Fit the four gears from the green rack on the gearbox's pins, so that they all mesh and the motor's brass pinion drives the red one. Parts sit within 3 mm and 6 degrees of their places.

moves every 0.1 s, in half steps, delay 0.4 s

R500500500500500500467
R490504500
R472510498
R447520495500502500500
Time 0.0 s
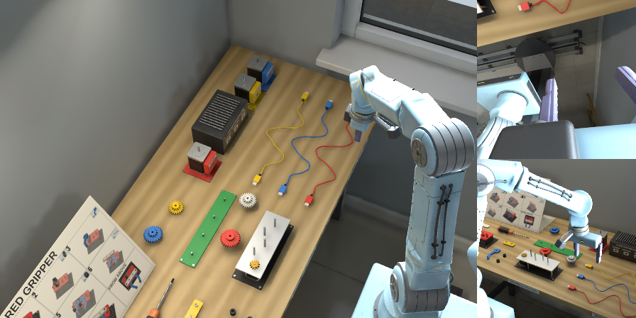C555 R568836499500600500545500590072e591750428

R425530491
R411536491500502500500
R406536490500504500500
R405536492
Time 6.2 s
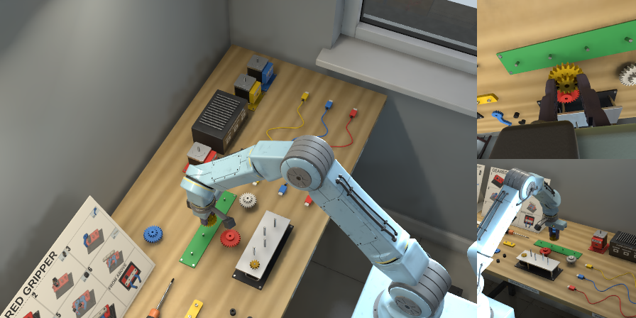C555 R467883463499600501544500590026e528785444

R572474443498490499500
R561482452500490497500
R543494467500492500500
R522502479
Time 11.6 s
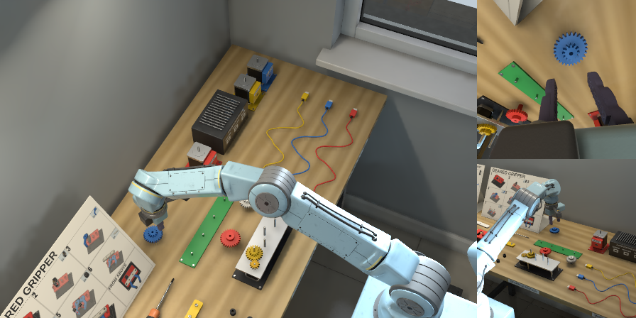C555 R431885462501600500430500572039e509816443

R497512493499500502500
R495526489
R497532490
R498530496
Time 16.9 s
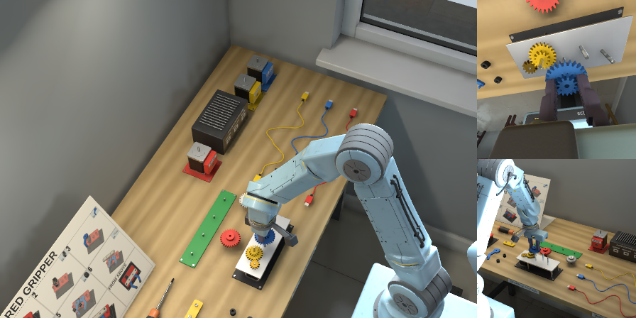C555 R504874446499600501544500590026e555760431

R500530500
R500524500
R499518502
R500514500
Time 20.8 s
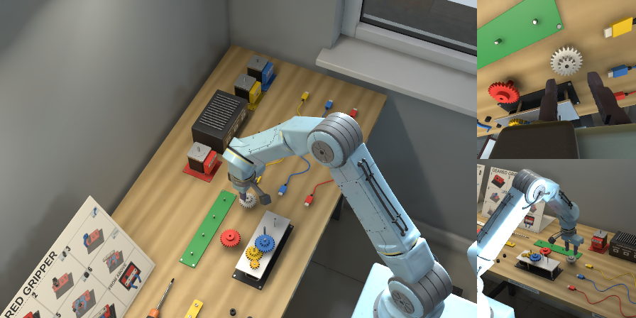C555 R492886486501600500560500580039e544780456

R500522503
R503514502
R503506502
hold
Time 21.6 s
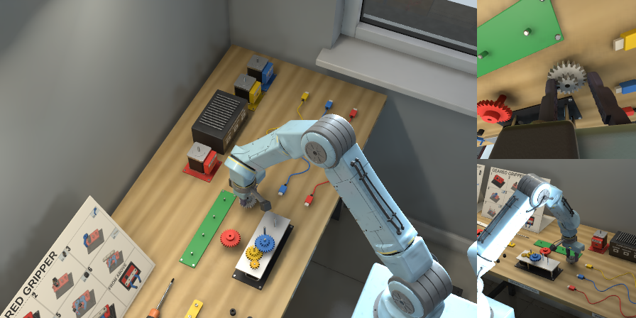C555 R491895487499600501560500580039e541785459

hold
hold
hold
hold
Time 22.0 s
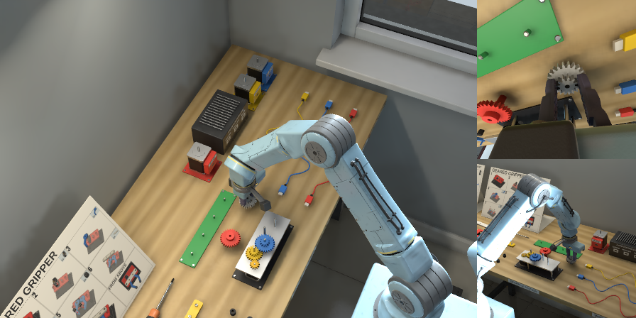C555 R491895487499600501560500580026e541785459

R500484500
R501468498
R505458489500494500500
R510452475501488498500
R516446453501482498500
R522446430500480500500
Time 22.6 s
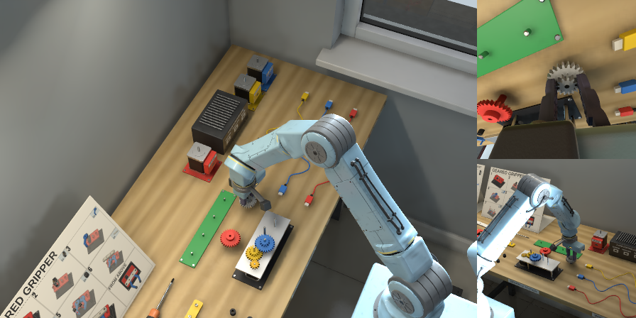C555 R491894487499600501560500580026e541784459

R529448420500480500500
R530452419500480500500
R529454420500480500500
R526458425498480499500
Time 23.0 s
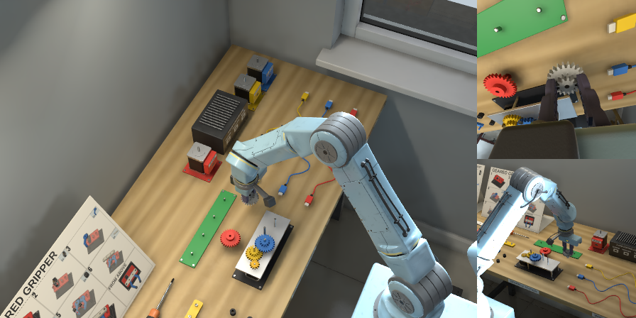C555 R494882479499600501552499586026e548773450

R522472442498484499500
R514490463500488500500
R507502480
R502508494
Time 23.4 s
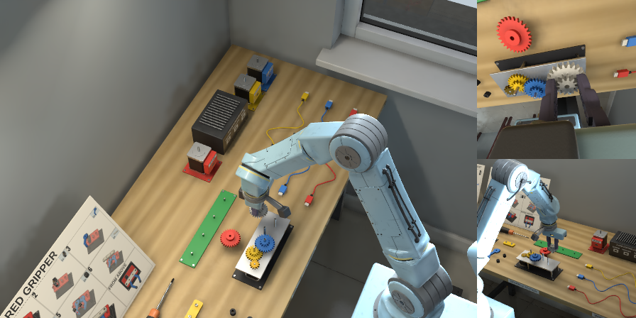C555 R500873464499600502540499592026e555764441

R500506500498500499500
hold
hold
hold
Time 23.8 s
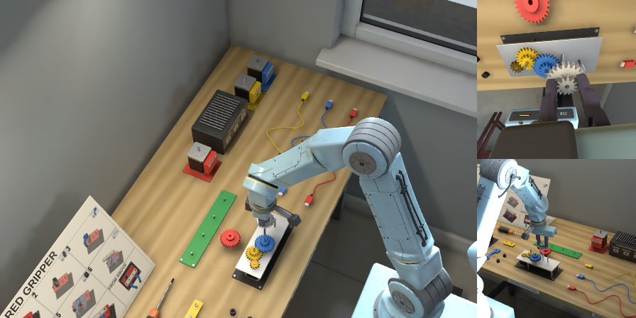C555 R504869455499600502531499595026e559760435

R499504502
R500510500
R500512500
R500512500
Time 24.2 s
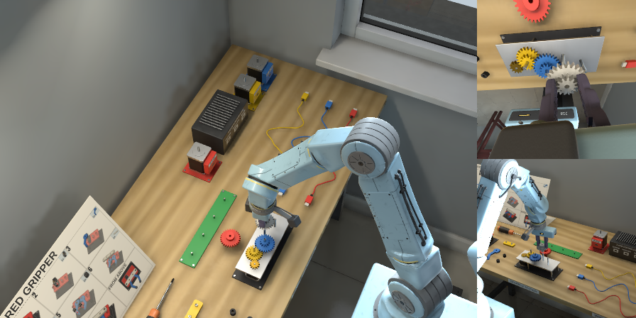C555 R504870455499600501531499595026e558760435

R500518500
R500522500
R500526500
R500530500
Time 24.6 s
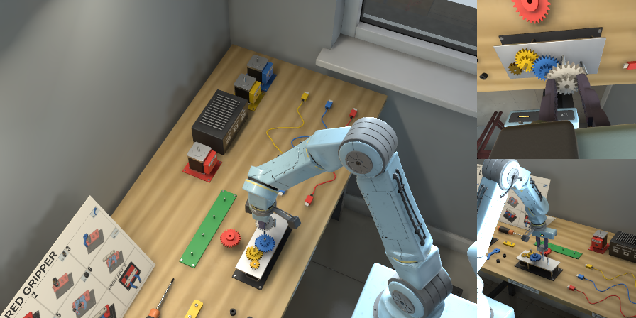C555 R504872455499600501531499595026e557761436

R500530500
R500526500
R500520500
R500514500
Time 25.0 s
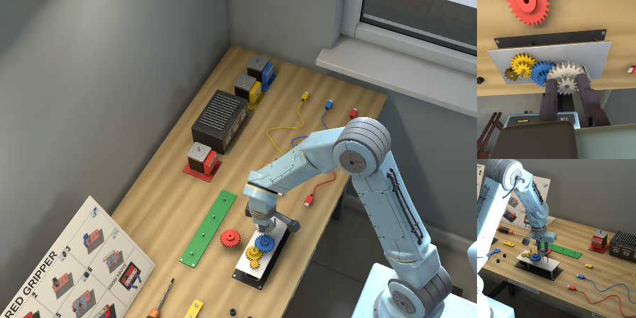C555 R504878455499600501531500595026e553763439

hold
hold
R498502499500500500510
R498500496500500500507
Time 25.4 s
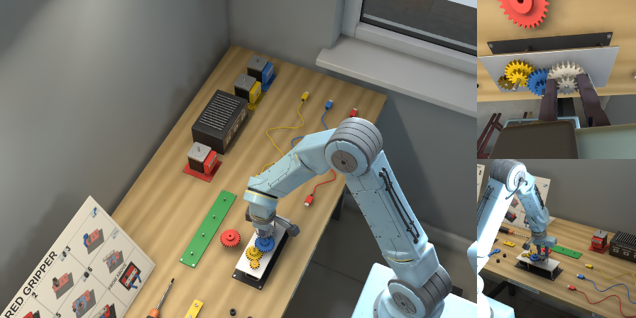C555 R504883455499600501531500595026e551766440

hold
hold
hold
hold
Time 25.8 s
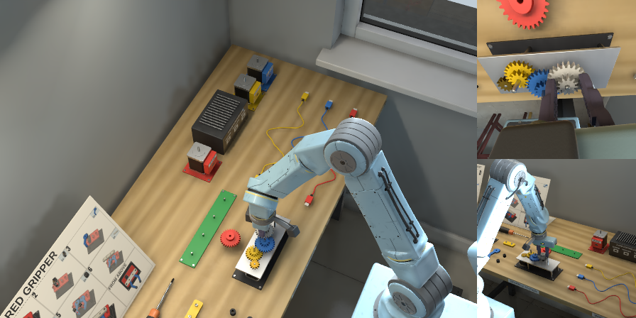C555 R504883455499600501531499595033e550766440

hold
R500482500
R497466500500500500503
R482468502500502500500
R460482501500504500500
R435498498500506500500
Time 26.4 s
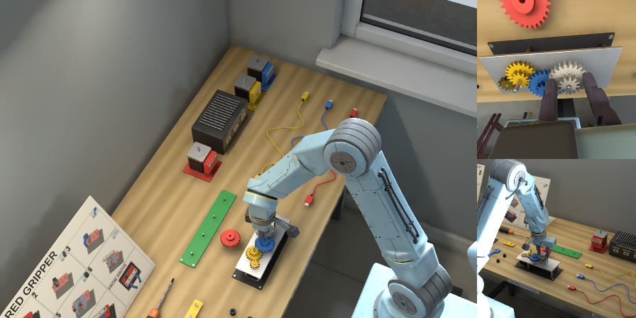C555 R504882454499600501531499595033e550766440

R420510500498508499500
R421520501498508499500e446542518
R434526500498508499500
R458526500500506500500
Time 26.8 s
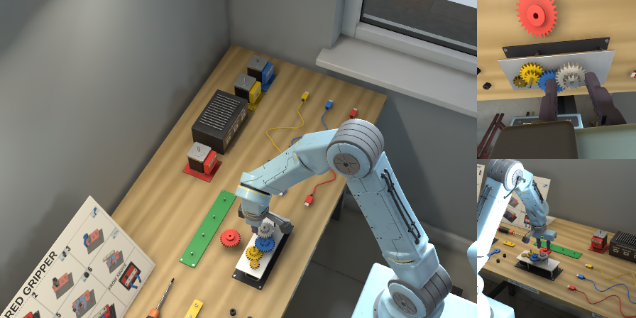C555 R497877454499600501533499594036e551764438

R481522499500504500500
R494512498
hold
hold
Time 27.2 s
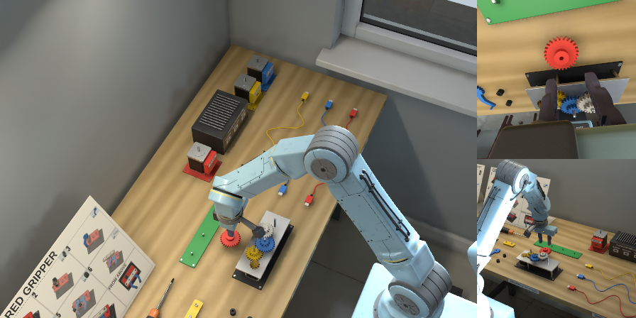C555 R482881454500600500539500592036e540772441

hold
R498512503502500501500
R497526505
R496532502
R499530502
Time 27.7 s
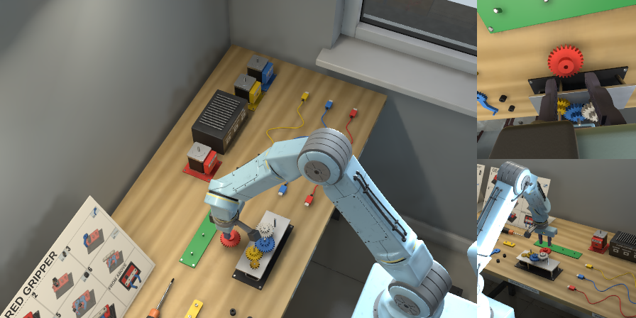C555 R480884454500600500540500592036e537775441

R499526502
R499522502
R500514503
hold
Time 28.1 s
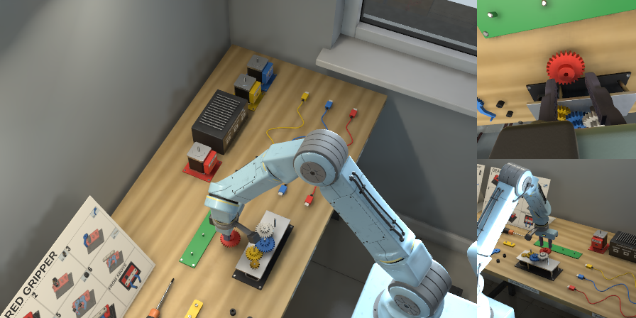C555 R480888454500600500540500592036e535777442

hold
R500500500502500501464
R502500501
hold
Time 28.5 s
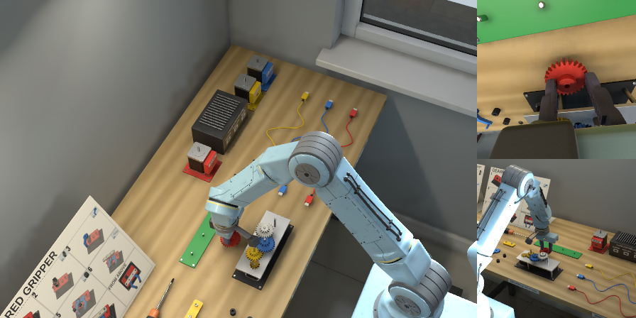C555 R480893455500600500540500592036e532780443

hold
hold
hold
hold
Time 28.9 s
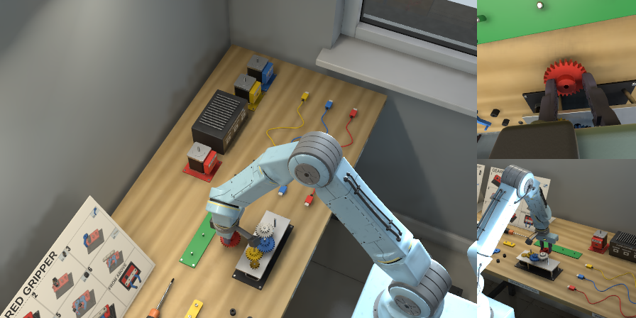C555 R480893455499600501540499592023e532780443

hold
R500484500
R500468500
R504452501500502500500
R510444502500504500500
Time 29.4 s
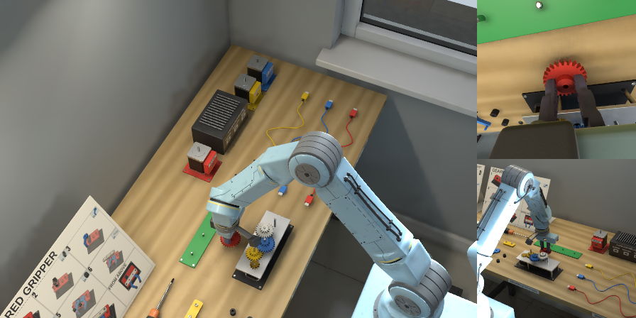C555 R480893455499600501540499592022e532780443

R531430505500504500500
R554424511500504500500
R574432516500504500500
R586448517500504497500
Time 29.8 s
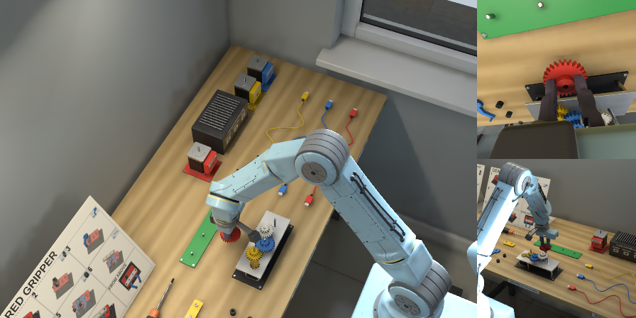C555 R481885455499600501541499591022e536776441

R589462516500504497500
R584472516500506500500
R567490513
R540506509
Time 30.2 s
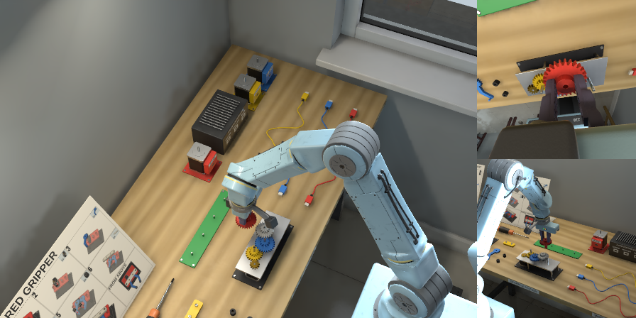C555 R494870458499600502544499590022e549765438

R517514504
R506512502501502498500
hold
hold
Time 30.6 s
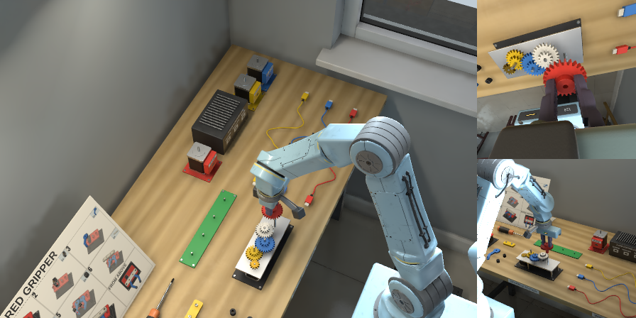C555 R510866462499600502547499588022e563758434

R500500500
hold
hold
R500504500
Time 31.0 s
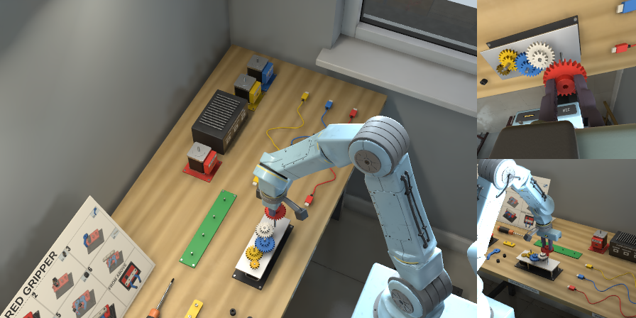C555 R511867462500600502547498588022e562758435

R500510500499498502500
R500512500
R500514500
R500518500
R499522502
R499526502
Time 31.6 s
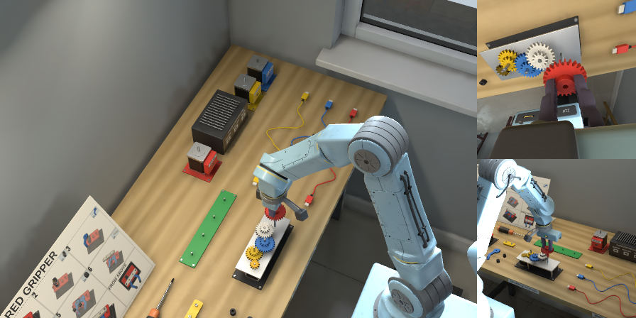C555 R511869462499600502547499588022e562759436

R500530500
R500528500
R500526500
R500520500
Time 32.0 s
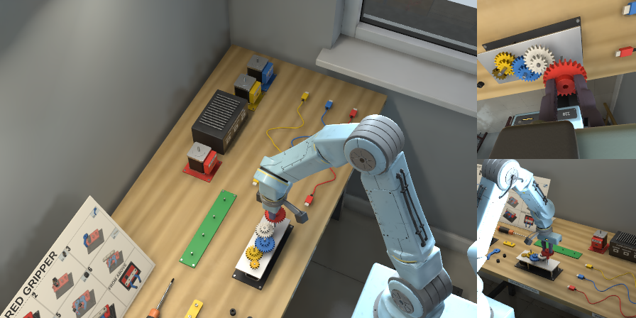C555 R511873462499600501547499588022e560760437

R500514500
R500506500
hold
hold
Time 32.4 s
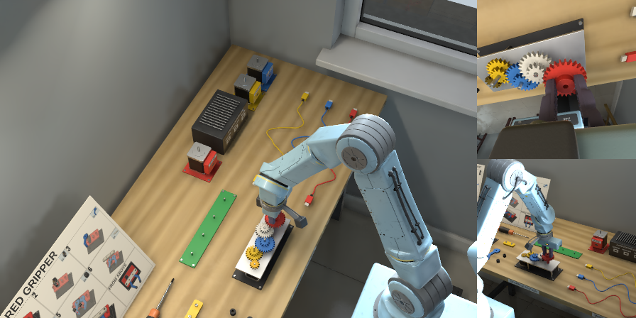C555 R511879462499600502547499588022e556763440

R498502499498500499510
R497500498498500499508
R497500498500500500500
hold
hold
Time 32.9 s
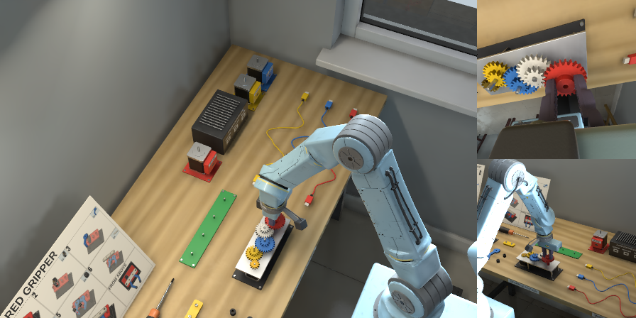C555 R511880462499600502547499588022e555763440

hold
hold
R500486500
R503470500500500500540
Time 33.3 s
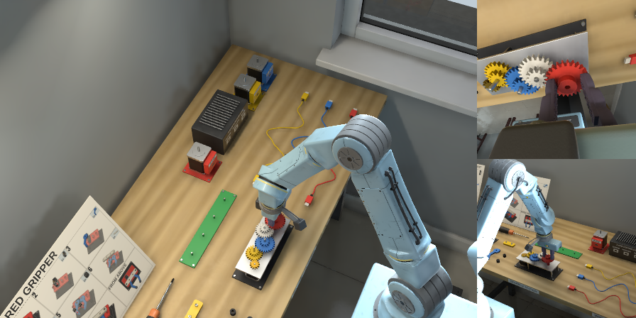C555 R511880462500600501547499588030e555764440

R509454494500500500540e534478483
R517444490500500500539
R530432485
R538428478
R533442481
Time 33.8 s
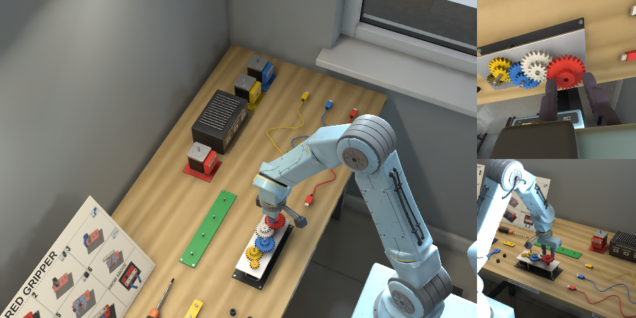C555 R511876461500600501547499588038e557762439

R520466489
R508484496
hold
hold
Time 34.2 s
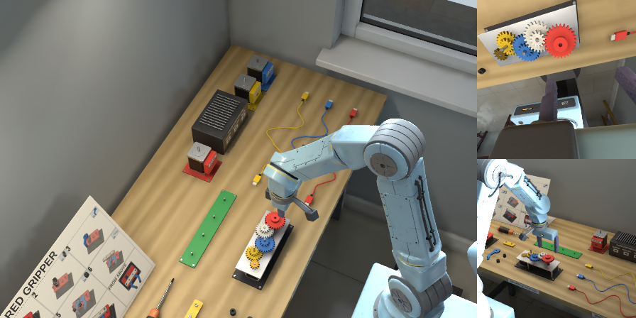C555 R518861458499600502547499588072e569754430

hold
hold
hold
hold
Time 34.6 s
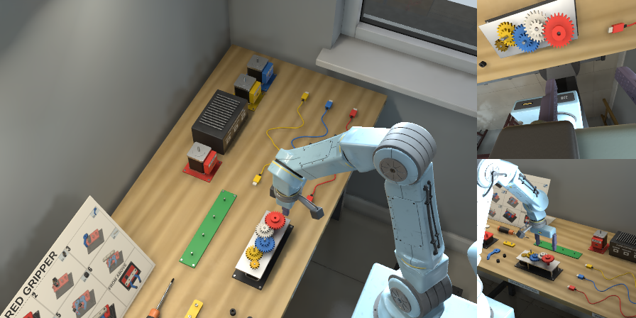C555 R520858457500600501547499588072e573752426

hold
hold
hold
hold
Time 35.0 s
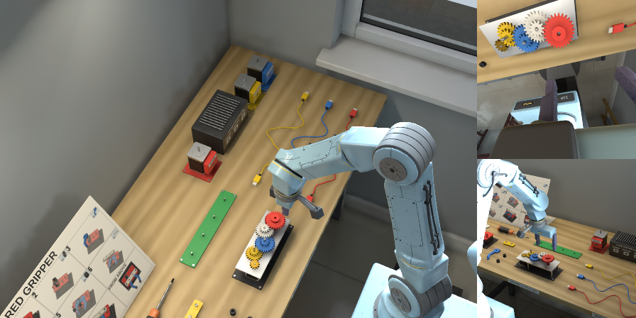C555 R520858457500600501547499588072e572752426

hold
hold
hold
hold
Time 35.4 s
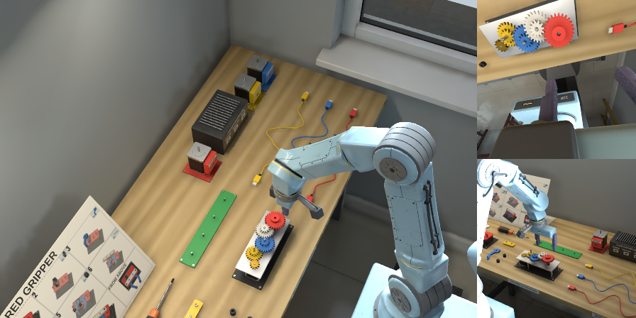C555 R520858457500600501547499588072e572752426

done
